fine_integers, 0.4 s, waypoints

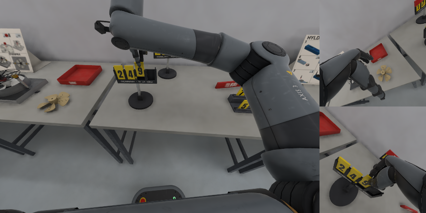R 601 51 239, 3 -3 -100, 100 -5 3, 0, tips 17 38 124, 24 55 125, 6 53 125, -14 42 56. L 469 522 372, 0 0 -100, -100 0 0, 96, tips 17 13 122, 29 -106 123, 6 -107 125, -18 -107 121. Base. Camera 129 -6 459, 67 -5 -74, -8 -100 0
60143,5062,23935,22442,21349,16,0,1663,3789,12374,2417,5468,12451,560,5328,12479,-1351,4236,5650,46947,52238,37204,22217,-22201,-3,9600,1685,1264,12196,2906,-10599,12349,560,-10691,12459,-1799,-10702,12099,0,0,0

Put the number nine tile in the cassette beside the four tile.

60096,4999,22470,22446,21352,24,0,1778,5181,11922,2319,4691,12155,560,4527,12079,-1341,4240,5642,46945,52208,37217,22224,-22201,-7,9600,1684,1263,12196,2906,-10598,12349,560,-10691,12459,-1799,-10702,12099,0,-3,0
